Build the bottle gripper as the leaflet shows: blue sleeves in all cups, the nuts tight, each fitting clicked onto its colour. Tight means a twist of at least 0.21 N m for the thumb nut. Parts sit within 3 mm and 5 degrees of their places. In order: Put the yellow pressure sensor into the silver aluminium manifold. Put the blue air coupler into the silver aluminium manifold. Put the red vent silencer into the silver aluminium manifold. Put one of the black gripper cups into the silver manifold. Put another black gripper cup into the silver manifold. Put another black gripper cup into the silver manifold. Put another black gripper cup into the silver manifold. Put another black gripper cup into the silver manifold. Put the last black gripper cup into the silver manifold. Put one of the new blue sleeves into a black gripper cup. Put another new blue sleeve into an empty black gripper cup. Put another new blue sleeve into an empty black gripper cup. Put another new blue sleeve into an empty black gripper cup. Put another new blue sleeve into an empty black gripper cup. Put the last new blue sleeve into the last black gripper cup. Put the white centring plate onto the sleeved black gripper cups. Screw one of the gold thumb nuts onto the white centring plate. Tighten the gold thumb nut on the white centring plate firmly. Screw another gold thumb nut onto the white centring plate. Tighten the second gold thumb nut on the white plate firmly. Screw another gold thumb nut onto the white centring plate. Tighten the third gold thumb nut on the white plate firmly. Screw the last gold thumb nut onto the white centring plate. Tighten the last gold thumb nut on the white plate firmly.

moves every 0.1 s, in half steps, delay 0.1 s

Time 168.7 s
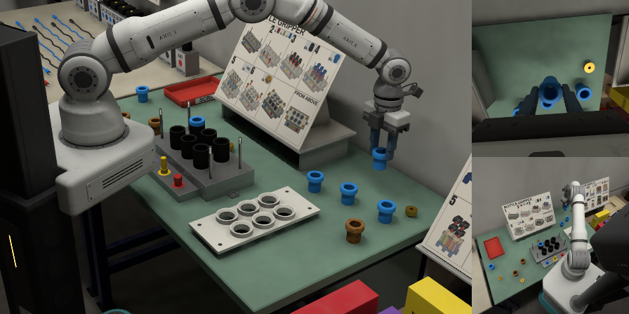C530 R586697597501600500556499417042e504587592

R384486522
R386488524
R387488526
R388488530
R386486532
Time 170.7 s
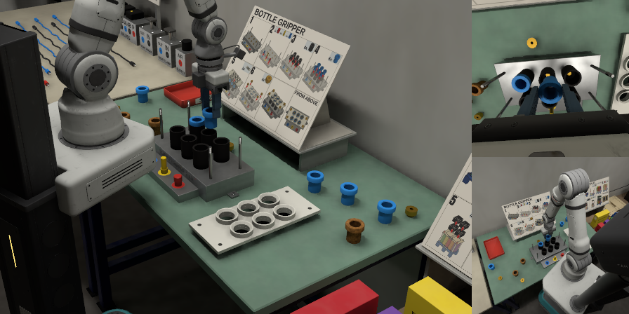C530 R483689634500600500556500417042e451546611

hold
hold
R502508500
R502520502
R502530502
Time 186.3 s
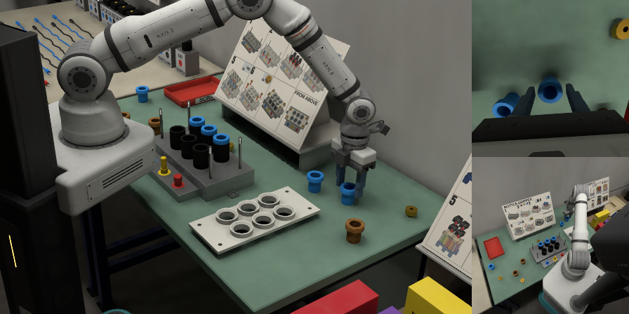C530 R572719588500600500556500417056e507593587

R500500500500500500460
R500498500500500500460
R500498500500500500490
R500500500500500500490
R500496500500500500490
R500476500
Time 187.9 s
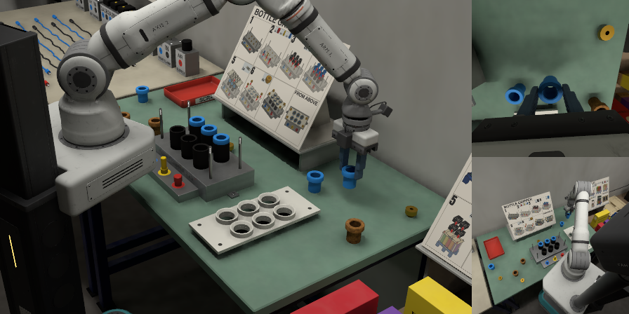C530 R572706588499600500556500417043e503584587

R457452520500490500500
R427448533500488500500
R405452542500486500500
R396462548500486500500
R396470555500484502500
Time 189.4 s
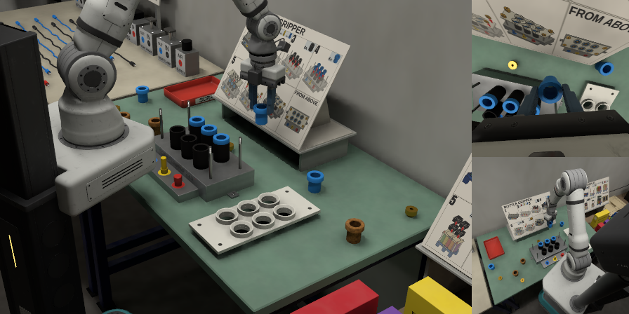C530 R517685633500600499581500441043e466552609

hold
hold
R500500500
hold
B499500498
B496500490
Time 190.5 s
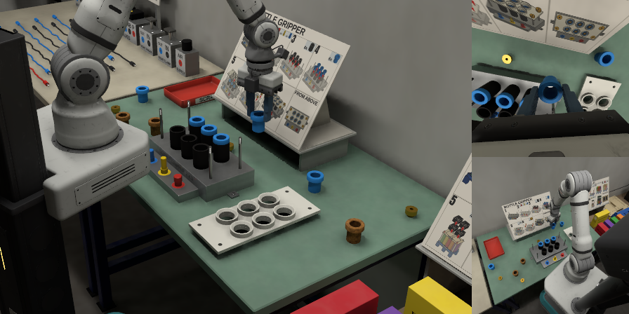C530 R516686619500600500576500434043e464552599

B471500407
R500500498 B468500394
B467500383
R499500496 B466500373
R500498498500502500500 B466500366
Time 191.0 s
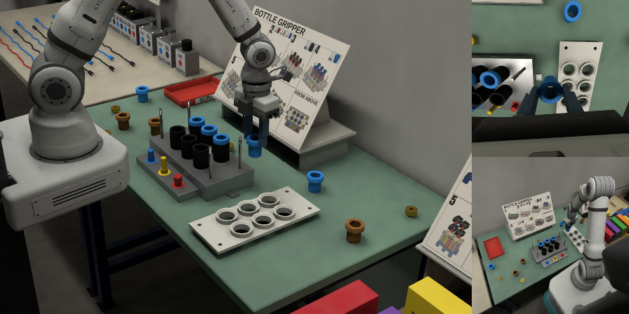C530 R511686583500600500560500420043e456552575

B465502360
B466502357
B467500362
R502502500 B469500369
B470501376
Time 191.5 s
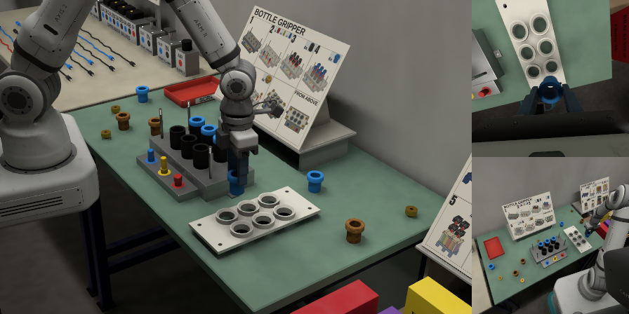C530 R498686541499600500533500406043e443552549

B475499388
R500500502 B479497401
B482498414
R499498504 B487498429
R499498504 B493496447
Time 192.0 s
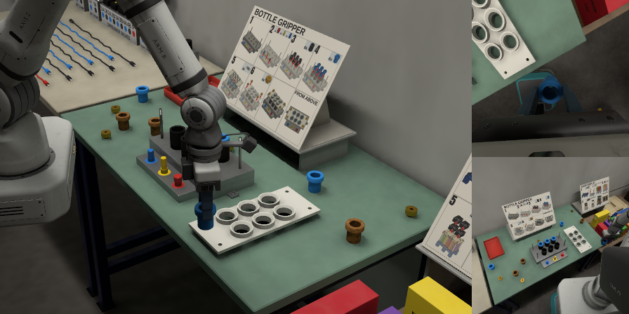C530 R482685514500600500513500401043e431552533

R506504499500498500500
R505502503
hold
R498498502
hold
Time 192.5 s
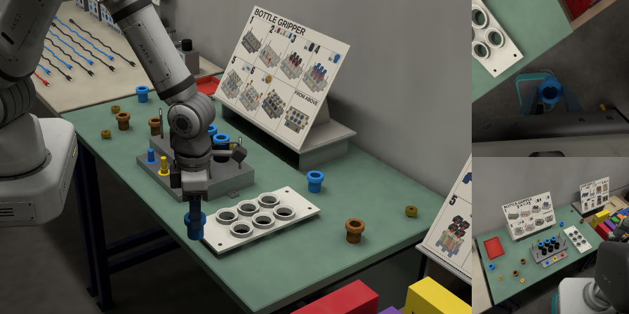C530 R480686508500600500509500400043e429552530

hold
hold
hold
hold
hold
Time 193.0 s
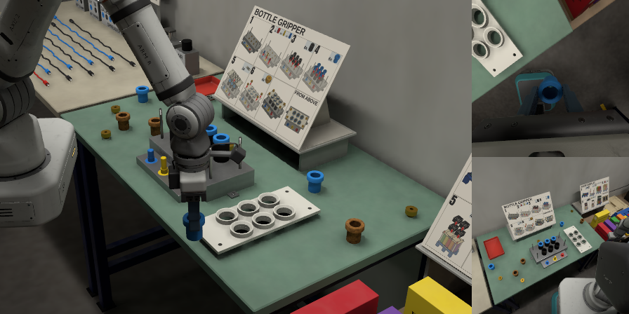C530 R480686508500600500508500400043e429552530

R496488509500498500500 B500500500
R489478525500496500500
R476474555500492500500
R466480584500488500500
R461488601500486500500
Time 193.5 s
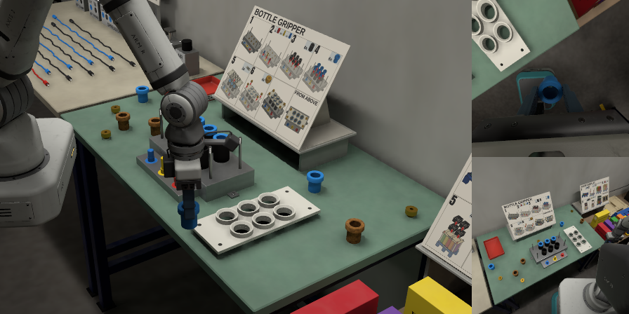C530 R475682518500600500514500401043e423548536

R459494608500484500500
R460498612502484500500
R464500613502486502500
R470502613502486502500
R477502616502484500500
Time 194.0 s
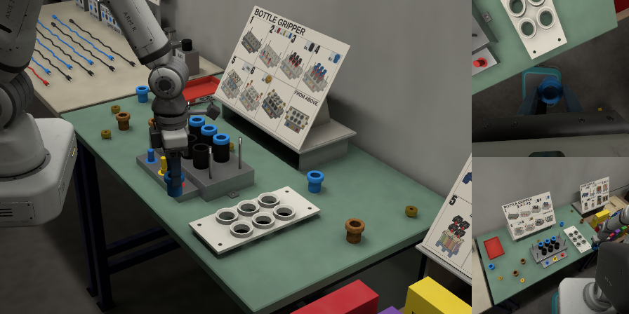C530 R466681546500600499526500404043e417544549

R486500618502484500500
R494500618502486500500
R506500618502486502500
R516502617502486502500
R526502615500484502500
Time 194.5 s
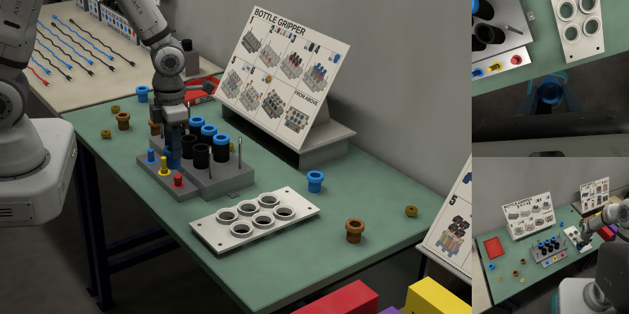C530 R466681575500600500539500408043e417544562

R532500614500484500500
R538502612502486500500
R542506612502486500500
R541518608502486500500
R539528598502486500500
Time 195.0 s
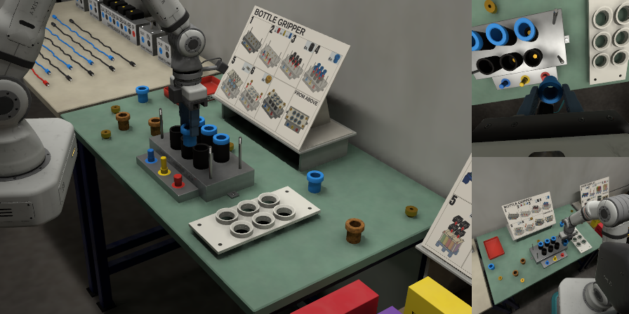C530 R474683603500600499551499414043e424551576

R525534566502490500500
R514532536502492500500
R505520511
R503508503
hold
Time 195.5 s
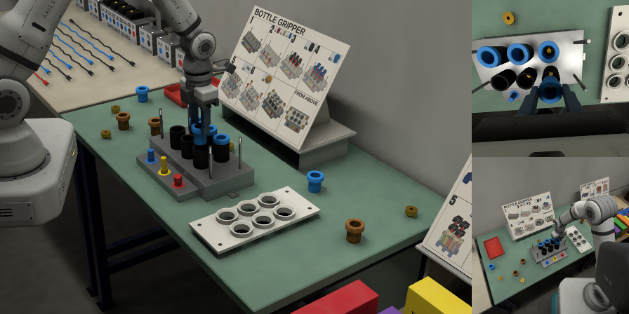C530 R478689613500600500556500417043e430556583

hold
hold
R500510498
R502520498
R502528498
R502532500
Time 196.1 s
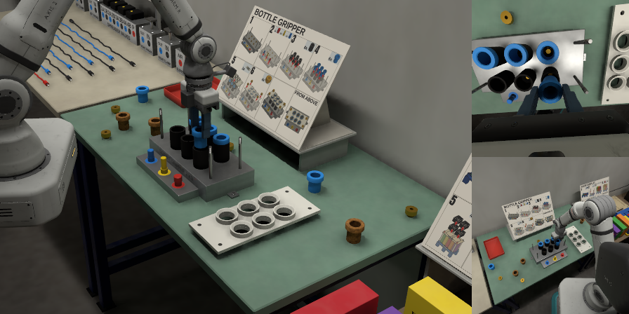C530 R478693612500600500555500417043e432558584

R500540500
R500542500
R500534500
R500522500
hold
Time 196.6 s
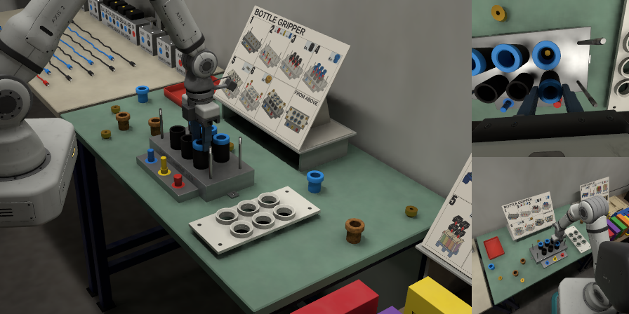C530 R478701612500600500555500417043e437563587

R500504500
hold
hold
R500504500500500500515
R500504500500500500509
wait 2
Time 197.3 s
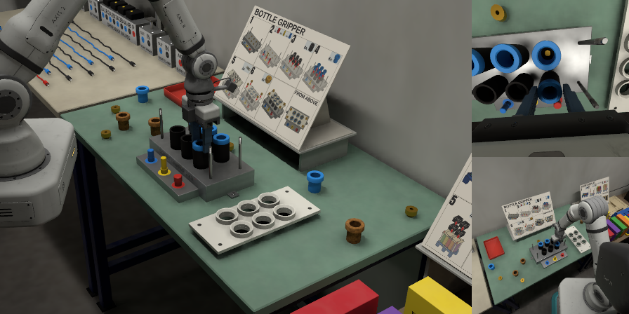C530 R478702612500600501555501417054e437563587

hold
hold
hold
hold
R500478500
R497454505
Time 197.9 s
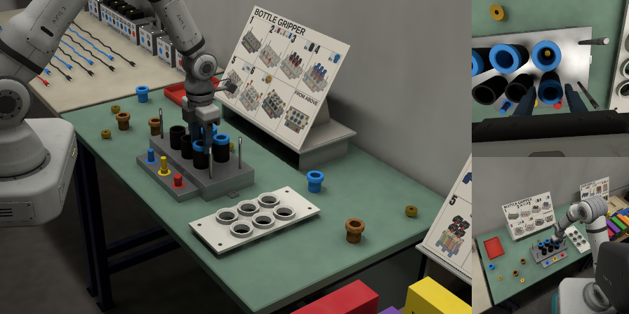C530 R478701612500600500555500417052e437563587

R488436527
R474436555500500498515
R464458584
R457484600502500498500
R455506607
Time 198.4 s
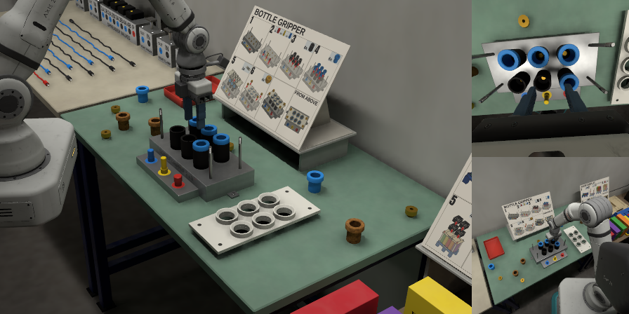C530 R472689627502600500555500417060e426557591

R455512607
R453516607502500500500
R453516609503500497500
R455518609
R455516607
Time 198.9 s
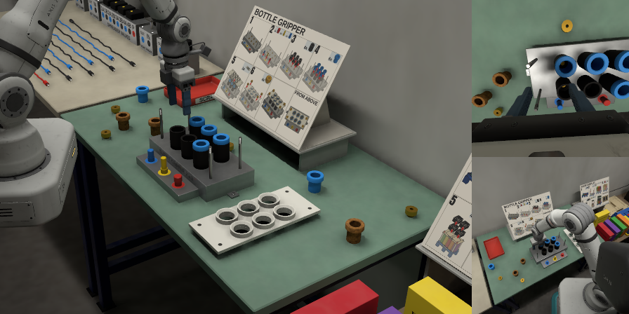C530 R460693655503600502555499417067e421563606

R455516607502500500500
R453516607503500497500
R453516607
R453516607
R455516609502500500500
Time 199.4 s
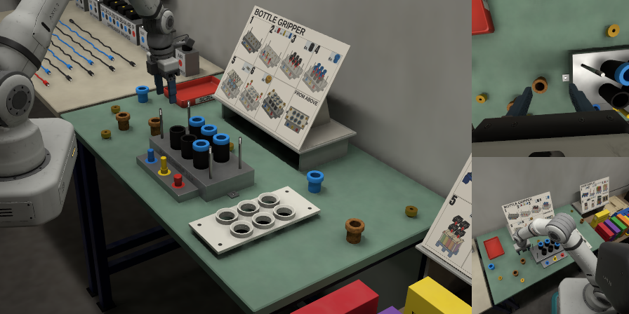C530 R448697682505600503555500417067e414573621

R455516609503500497500
R455516607
R455514607
R455516607502500500500
R453516607503500497500
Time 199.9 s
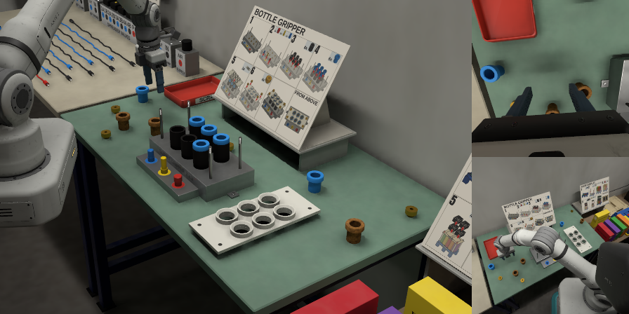C530 R437701709506600504555500417067e407589635

R453518607
R455522607
R459532600502500498500
R463542590
R475542561
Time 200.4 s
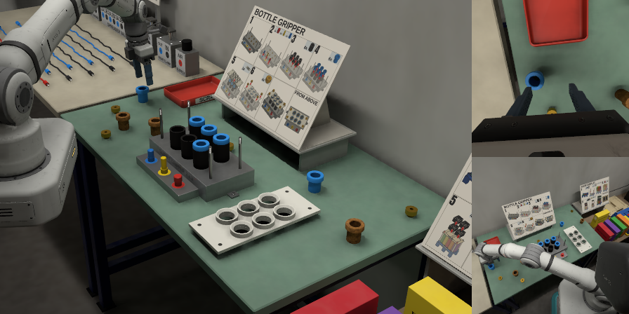C530 R425708735508600504555499416067e400617647

R487538532504498499500
R498520511
R498508502502500500500
hold
R500500500
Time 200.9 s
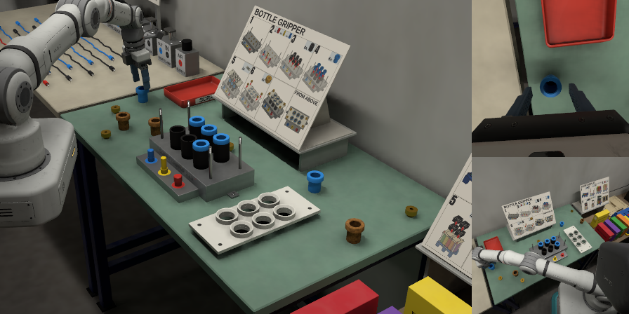C530 R423713739509599506555500417067e399627649

hold
R502504500500500500489
R502516500
R504524499
R502526502
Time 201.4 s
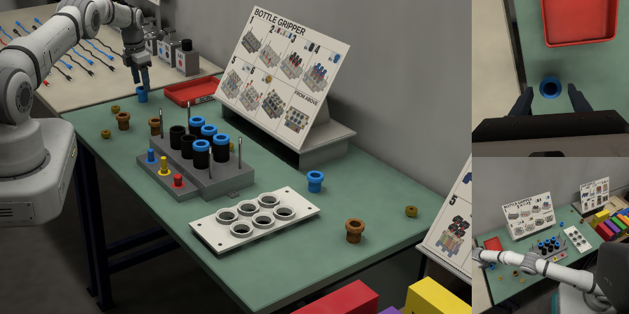C530 R424716739509599505555500417056e400629649

R500522500
R500512500
hold
hold
R500500500500500500460
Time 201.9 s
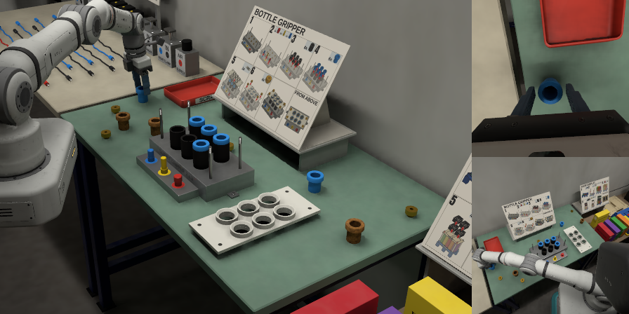C530 R424719739509599506555500417056e400631649

R500500500500500500460
R500500500500500500460
R500500500500500500460
R500500500500500500490
R500500500500500500490
R500486500500500500490
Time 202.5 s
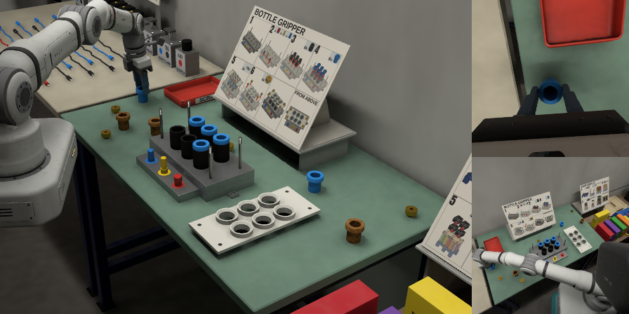C530 R424719739509599505555500417042e400632649

R500464500
R500442500
R500436498
R500450498
R500474498
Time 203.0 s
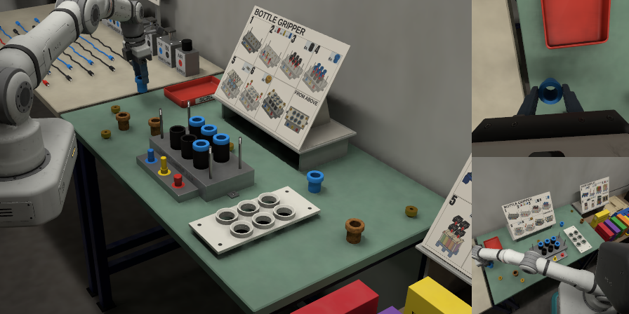C530 R424707739509599506555500417042e400622649

hold
hold
R503486495
R509470486
R526456459
R542456431
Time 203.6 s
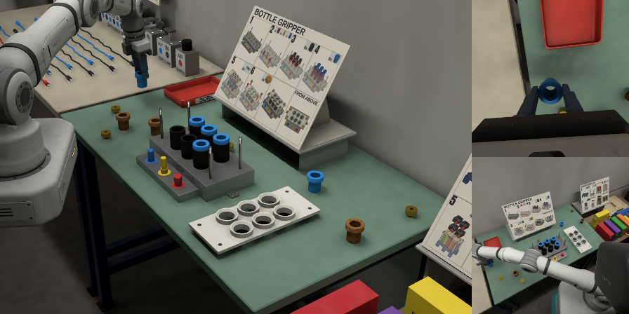C530 R425703737509599506555500417042e401613647

R553462410
R557472401
R557480399
R557482397
R554484395
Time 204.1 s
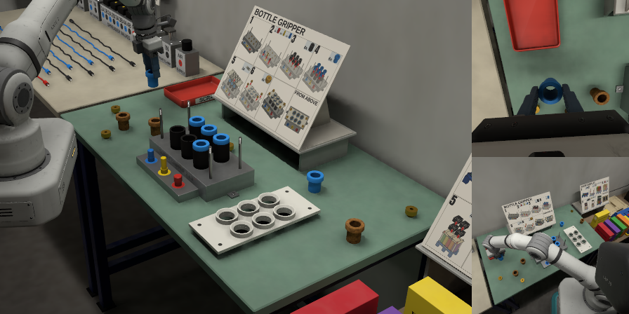C530 R439695714509599506555500417042e408587634

R552484394
R545484393
R543482392
R539482391
R534484390
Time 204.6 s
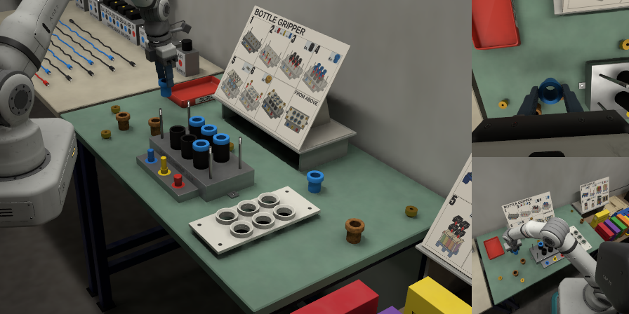C530 R451691687509599506555500417042e414571619

R530486387
R525484386
R523484384
R521486384
R519494387
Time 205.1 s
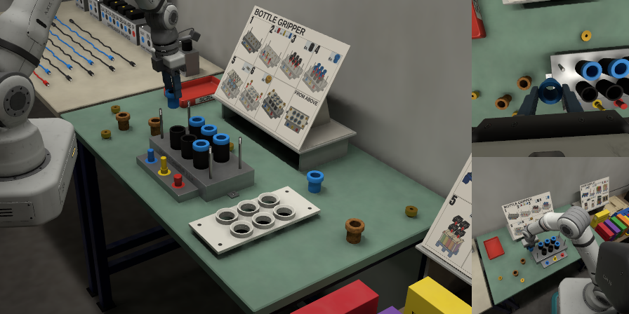C530 R458687658509599506555500417042e416558602

R517500396
R513512423
R508518455
R502514483
R501506496
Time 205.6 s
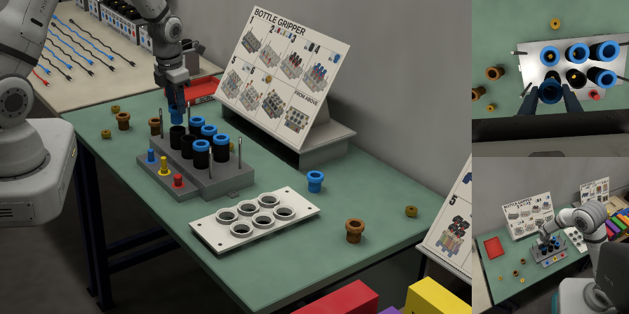C530 R462689639508599506555500417042e419555595

hold
hold
hold
R500508502
R500518502
R500528502
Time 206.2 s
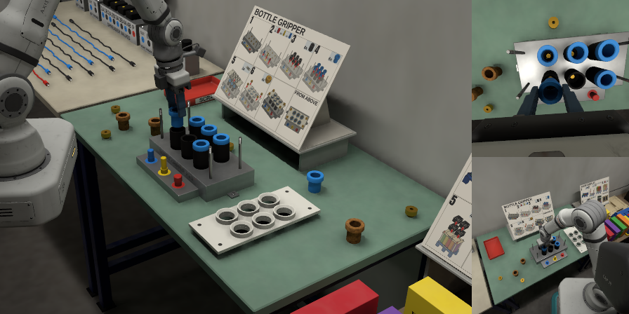C530 R462690638509599505555500417042e420556596

R500534500
R500538500
R500542500
R500534500
R500522500
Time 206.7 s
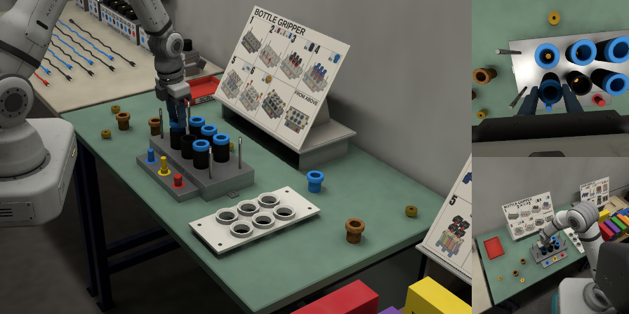C530 R462700639508600505555500417042e424562601

R500510500
hold
hold
R500504500500500500514
R500504500500500500509
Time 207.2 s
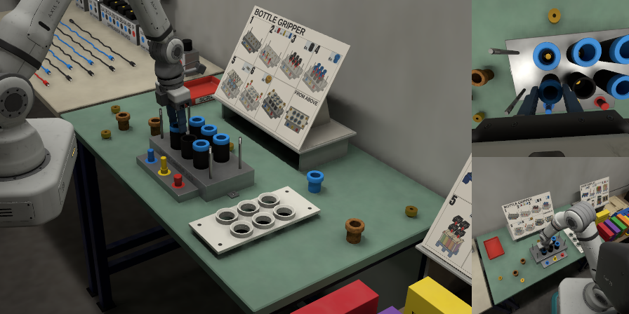C530 R462701639509599506555500417043e424562601

hold
hold
hold
hold
hold
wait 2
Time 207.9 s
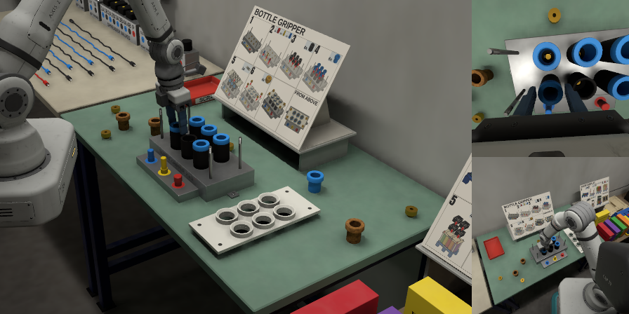C530 R462702639509599506555500417051e425563601

R500476500
R503454497
R528440487
R558442475498500502515
R587458466
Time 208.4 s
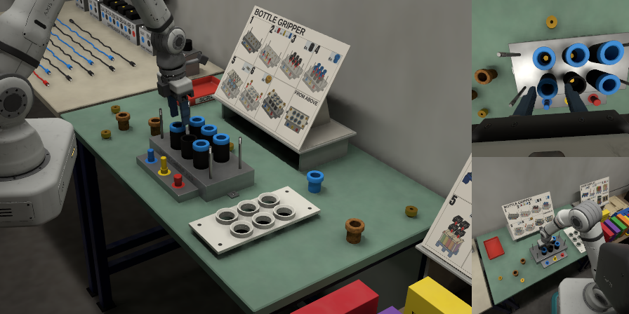C530 R467691636508600505555500417051e423558595

R597478459498500502500
R601492458498500502500
R605498458498500502500
R605500458498500502500
R605500456
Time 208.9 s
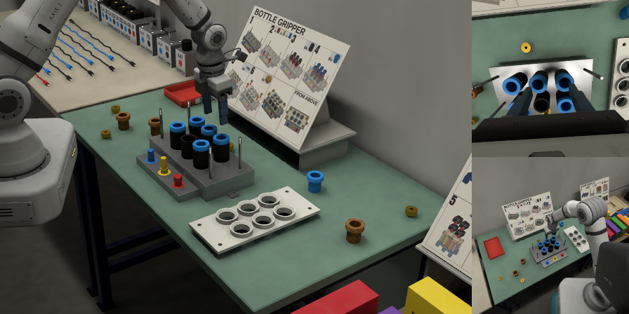C530 R493688626505600505555501417066e435562588

R603500456498500500500
R605500458496500501500
R605500458
R605500458498500502500
R603500456498500502500
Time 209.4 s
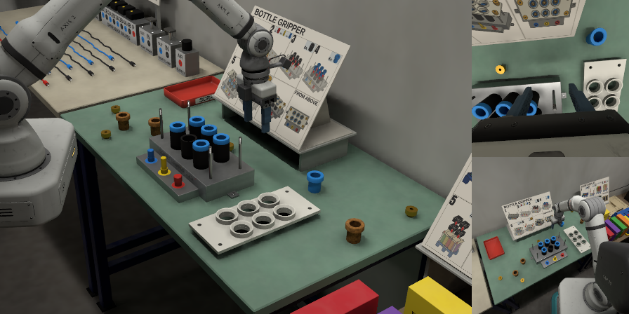C530 R520689615503600503555500417066e450573583

R603502458
R603510458498500500500
R599522459498500500500
R588546464498500502500
R575568471
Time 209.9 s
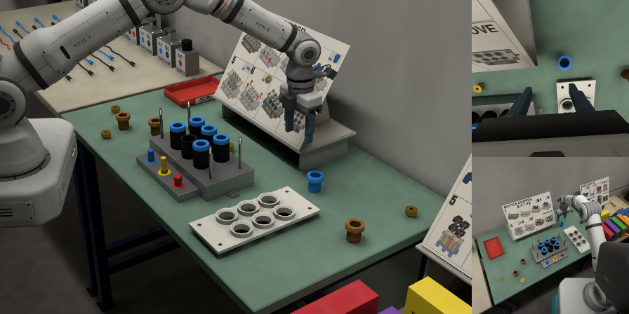C530 R545693605501600501556500417066e465593579

R551588480498500500500
R530592487498500500500
R511576495
R504550499
R500524500
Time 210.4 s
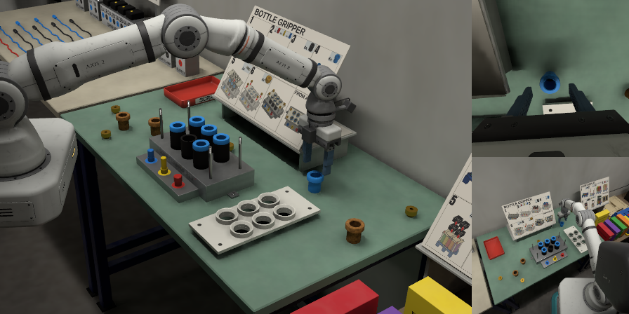C530 R553712602500600500555500417066e472613578

R498508500
hold
hold
R498510502500500500490
R498520502
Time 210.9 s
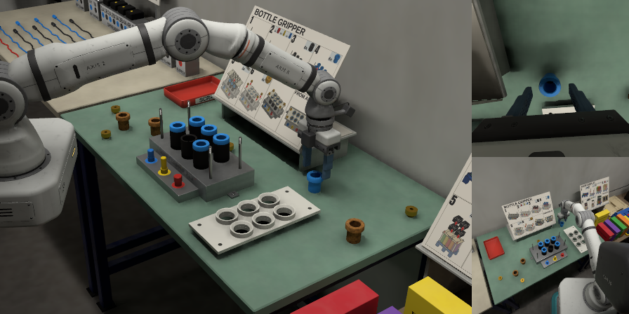C530 R552714602500600500555500417066e472613579

R498526502
R500522500
R500514500
R500506500
R500500500
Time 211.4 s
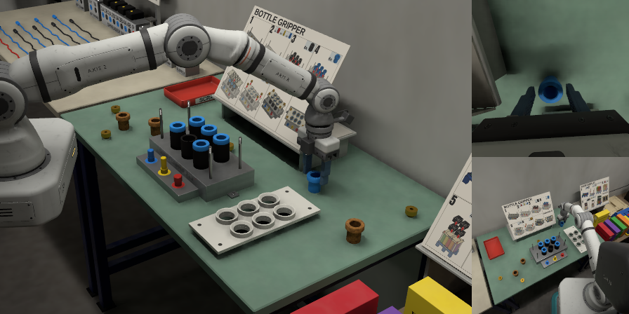C530 R552719602500600500555500417056e473617579

R500500500500500500460
R500498500500500500460
R500500500500500500460
hold
hold
hold
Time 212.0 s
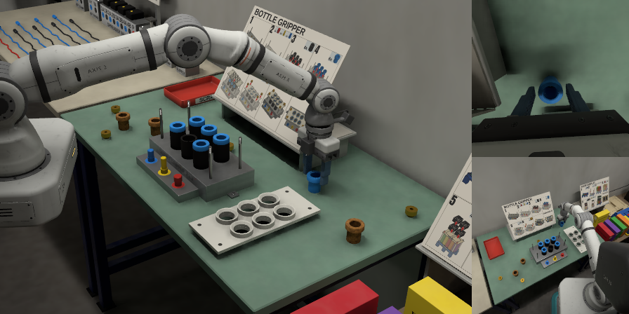C530 R552719602500600500555500417046e473617579

R500498500500500500460
R498498500500500500490
R498494500500500500490
R500474500500500500490
R500452500
